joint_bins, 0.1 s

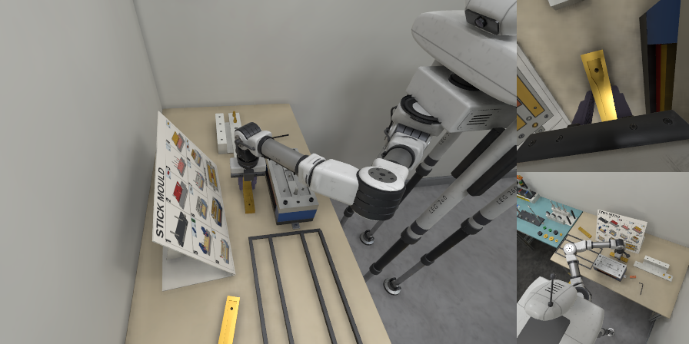R joints -47 103 98 107 80 78 35, 720 -47 882, 0 0 -100, -100 4 0, 32. Torso joints 613. Base. Camera 813 497 1564, -16 -65 -74, -98 18 5

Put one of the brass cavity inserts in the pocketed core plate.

128 129 126 128 126 129 128 2 128 128 128 128
